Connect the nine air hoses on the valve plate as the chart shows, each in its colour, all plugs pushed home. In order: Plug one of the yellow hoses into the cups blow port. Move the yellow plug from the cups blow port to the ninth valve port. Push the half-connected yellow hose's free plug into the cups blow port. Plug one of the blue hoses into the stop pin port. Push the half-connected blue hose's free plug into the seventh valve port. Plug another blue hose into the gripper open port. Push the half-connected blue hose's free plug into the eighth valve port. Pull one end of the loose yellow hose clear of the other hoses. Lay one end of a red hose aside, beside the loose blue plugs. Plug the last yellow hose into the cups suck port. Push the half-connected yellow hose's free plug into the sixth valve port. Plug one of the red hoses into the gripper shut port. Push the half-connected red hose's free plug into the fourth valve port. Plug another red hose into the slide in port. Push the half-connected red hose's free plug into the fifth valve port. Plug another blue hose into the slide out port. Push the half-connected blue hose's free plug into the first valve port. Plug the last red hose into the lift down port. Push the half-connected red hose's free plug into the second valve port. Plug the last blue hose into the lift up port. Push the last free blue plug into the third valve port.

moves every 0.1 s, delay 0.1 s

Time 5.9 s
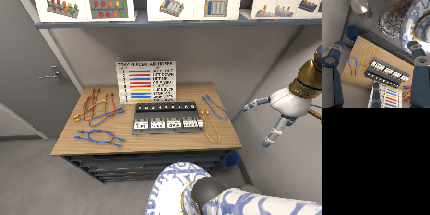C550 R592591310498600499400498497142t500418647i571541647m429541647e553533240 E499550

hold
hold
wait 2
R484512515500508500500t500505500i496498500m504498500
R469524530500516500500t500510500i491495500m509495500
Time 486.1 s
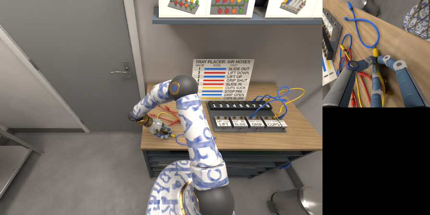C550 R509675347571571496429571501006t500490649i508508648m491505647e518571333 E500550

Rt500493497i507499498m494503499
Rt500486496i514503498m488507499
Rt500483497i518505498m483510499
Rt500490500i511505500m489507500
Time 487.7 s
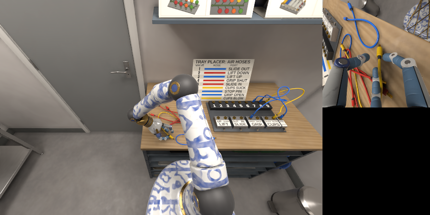C550 R509674347570572496428570502035t500475647i522513647m478513647e521568332 E500550

R505459503510521518500t500510496i487492494m514491494
R503473504513524514500t500501500i500499500m501499500
R501480506513526512500i504502502
R502482506513528511500
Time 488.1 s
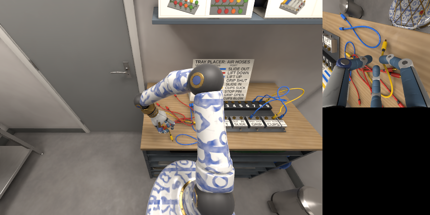C550 R509660349549587491420549536019t500481645i515508644m485509645e534553321 E500550

R503484505512529510500
R502486505510529510500
R503488506509529509500t500499500m499500500
R505489506508530509500
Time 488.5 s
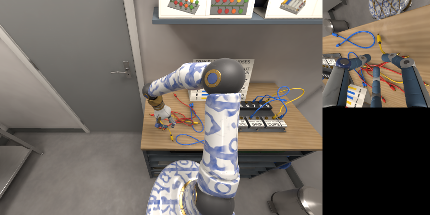C550 R509654352531594490438529573029t500478646i520511647m481512647e539546314 E500550

R505489506508530508500e513491486
R504489507507530507500
R504490507505531506500
R504491507504531506500
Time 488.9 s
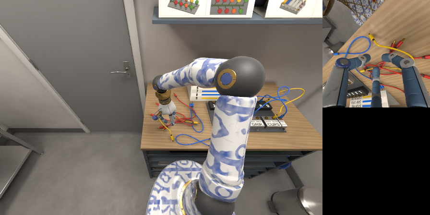C550 R511649356516598490474514595030t500477646i520511647m480511647e543543308 E500550

R504492508504532505500
R505493509504532503500
R504493510503532502500
R503493510503532502500
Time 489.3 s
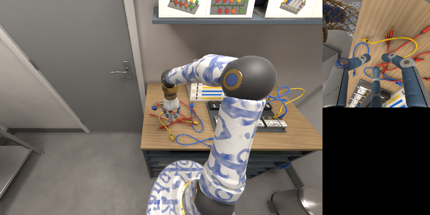C550 R513645360506599490520508598030t500477646i520511647m480511647e544541305 E500550

R504494510502532501500
R504495510502532500500
R504496511502533499500
R505495511502533499500e499500500
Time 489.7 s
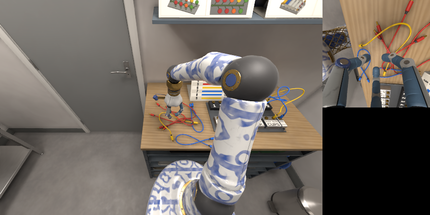C550 R515643365500600492563506578030t500477646i520511647m480511647e543540304 E500550

R505495511502532498500e499500500
R506496511502532498500
R505496511502533498500
R505496512503533498500
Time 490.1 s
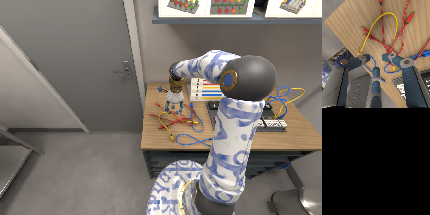C550 R518641370500600495592503540030t500477646i520511647m480511647e542540304 E500550

R505496513503533498500
R505496513502532498500
R505497512502532498500
R505497511502532499500
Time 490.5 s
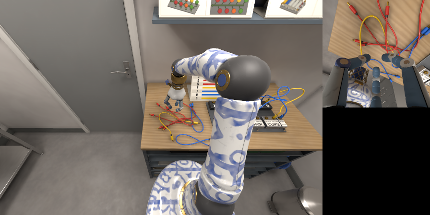C550 R521640375501600498600499493030t500477646i520511647m480511647e539541305 E500550

R503497510502526499500
R502498507502519499500
R500499504501510499500
hold
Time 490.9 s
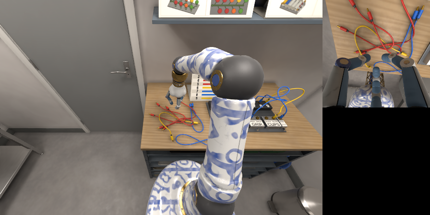C550 R522639378501600500591499459030t500477646i520511647m480511647e538541306 E500550

R500500500500500500500
hold
R499503502500502500500
R494518514501511501500
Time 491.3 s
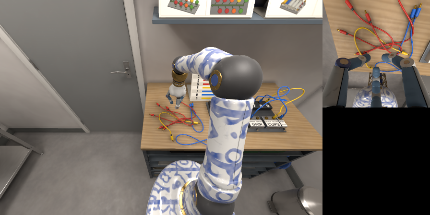C550 R522639378502600500591499458030t500477646i520511647m480511647e537541306 E500550

R488534528501522501500e495522532
R484542534501528501500
R482541533502528501500
R485534527502522501500
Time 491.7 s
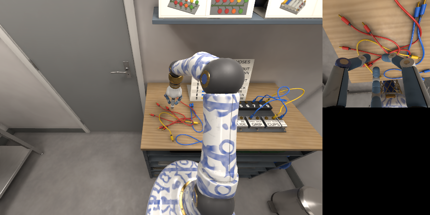C550 R517653389500600500573500432030t500477646i520511647m480511647e533553320 E500550

R489526520502516501500
R495515511502509501500
hold
R500500500
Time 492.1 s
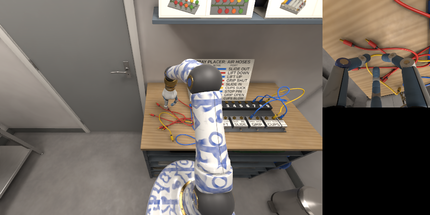C550 R514662396499600502558502419030t500477646i520511647m480511647e531558326 E500550

hold
Rt500488500i496498500m503498500
Rt500478501
Rt500477500i497499500
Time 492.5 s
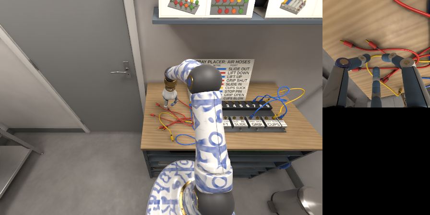C550 R514662396499600502558502419032t500471647i519510647m481511647e530558326 E500550

Rt500484500
hold
hold
hold
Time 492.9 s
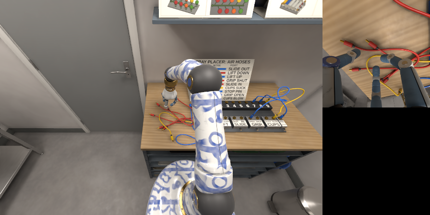C550 R514662396499600502558502419042t500451647i517510647m483510647e530558326 E500550

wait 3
R505507501497504498500
R509516502495508497500
R507525503496506498500e492518513
R504526502498503499500e491516511
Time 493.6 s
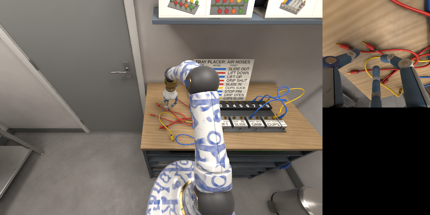C550 R516666396502600498553497415043t500451647i517510647m483510647e529563329 E500550

R501517501
hold
hold
hold
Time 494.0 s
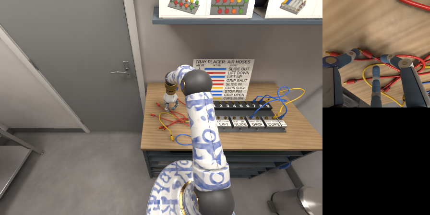C550 R516672396502600496551496414043t500451647i517510647m483510647e527566331 E500550

R500501500
R501506500500499499500
R501511500
R500511501
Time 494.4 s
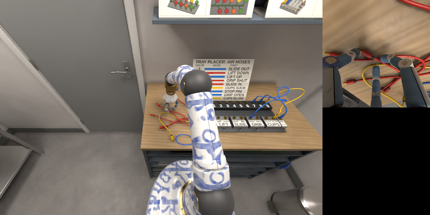C550 R517674396503600496552495415043t500451647i517510647m483510647e527567332 E500550

R500507501
Rt500501500
hold
R500501499
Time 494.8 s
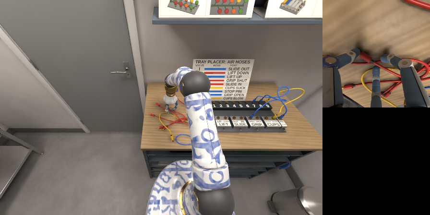C550 R517676397503600497552496415042t500451647i517510647m483510647e527568333 E500550

hold
hold
Ri497498501m503498501
hold
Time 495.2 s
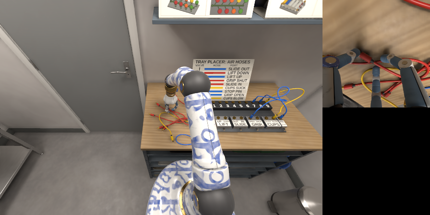C550 R517676397503600497552496415042t500451647i517510647m483510647e527568333 E500550

Rt500500499
Ri497498500m503498500
Rt500499500i497498500m503498500
Rt500500501i497498500m503498500
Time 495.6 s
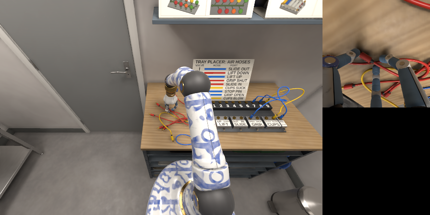C550 R517676397503600497552496415037t500451646i514508648m486507648e527568333 E500550

Rt500500502i496498500m504498500
Rt500501502i496498499m504498499
Ri495497499m505498499
Rt500502501
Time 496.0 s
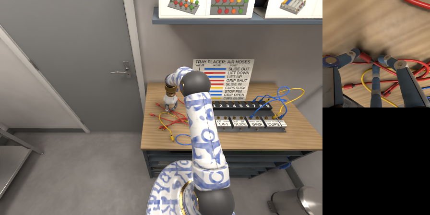C550 R517676397503600497552496415033t500451648i511506648m489505648e527568333 E500550

Rt500501500
Rt500501498
Rt500498498i496499498
Rt500497498
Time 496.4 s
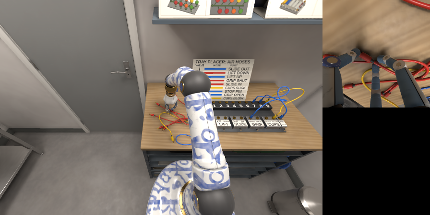C550 R517676397503600497552496415032t500452647i511505649m489504648e527568332 E500550

Rt500498499
R500499500t500500499
R500499501496498498500t500503500
R500499502494497497500t500504502
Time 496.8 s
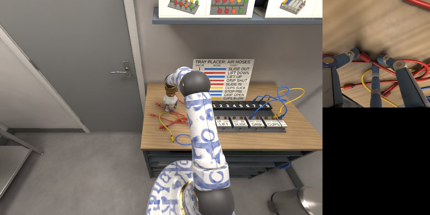C550 R517676397503600496552495415033t500450645i511505648m489504648e526569333 E500550

R499499501
Rt500502502
Rt500501502
Rt500500501
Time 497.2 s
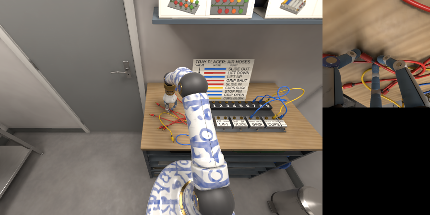C550 R517676397506600492554490416031t500453647i510505648m489504648e526570334 E500550

Rt500499500
Rt500497499
Rt500496498
hold
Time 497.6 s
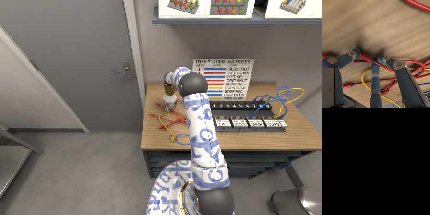C550 R517676397506600492554490416032t500452647i510505648m489504648e526570334 E500550

Rt500497498
Rt500500498
Rt500503499
R501500500503500502500t500505501
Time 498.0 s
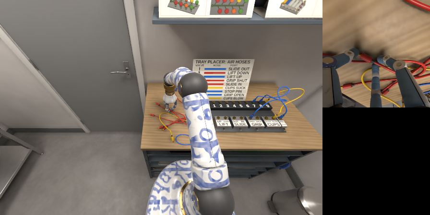C550 R517676397506599492554490417033t500449645i510505648m489504648e526571334 E500550

R501498499511500507500t500503502
R502497497517500511500t500500502
R503496497520500512500
R502496498520499513500
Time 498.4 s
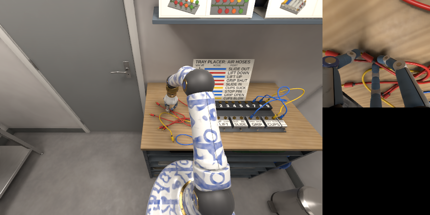C550 R517676397495599509554510417031t500452646i510505648m489504648e532561328 E500550

R502496498520499513500
R503496497520499513500
R502498497520499513500
R503499497519499513500
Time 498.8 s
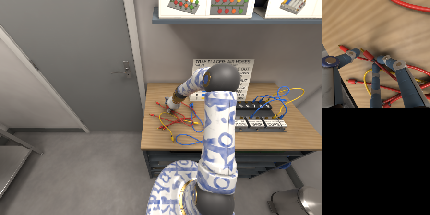C550 R517674397478590536551543425031t500451647i510505648m490505648e550556323 E500550

R503500497519499514500
R502498498517499512500
hold
hold
